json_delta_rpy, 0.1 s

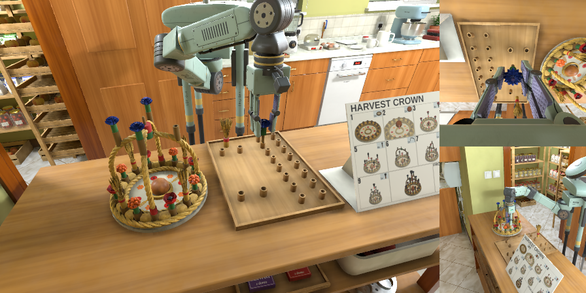R 732 226 242, 1 0 -100, 34 -94 0, 31. Base. Camera 1268 187 522, -83 -12 -54, -12 99 -4

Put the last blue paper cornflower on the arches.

{"arm": {"position": {"x": -1.9, "y": -19.8, "z": 8.0}, "grip": 0.23}}
